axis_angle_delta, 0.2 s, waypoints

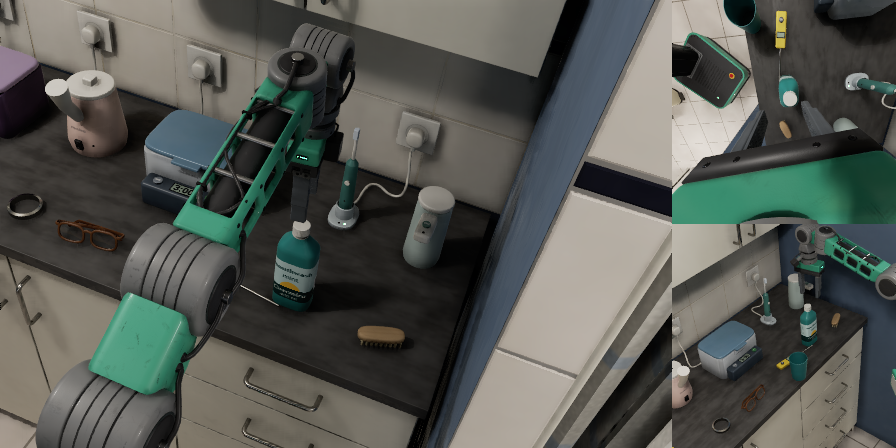R 514 437 265, -1 -1 -100, 60 80 -1, 60. Camera 144 -296 1026, 36 61 -70, 91 -41 11

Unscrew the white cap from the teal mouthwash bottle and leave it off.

position: 0.7 0.8 -2.6; rotation: 0.71 -0.69 -0.13 0.5
